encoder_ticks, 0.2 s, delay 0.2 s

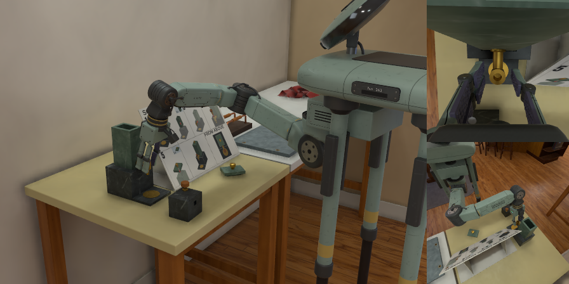R joints 10 103 -76 100 -90 98 -101, 651 346 124, 26 7 -96, 22 -98 -1, 44. Torso joints 594. Base. Camera -508 1244 718, 65 -68 -34, -72 -69 0
2157,3219,1185,3190,1021,3160,895,44,594,0,0,2048

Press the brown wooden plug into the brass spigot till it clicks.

2157,3272,1219,3218,1157,3193,955,50,594,0,0,2048
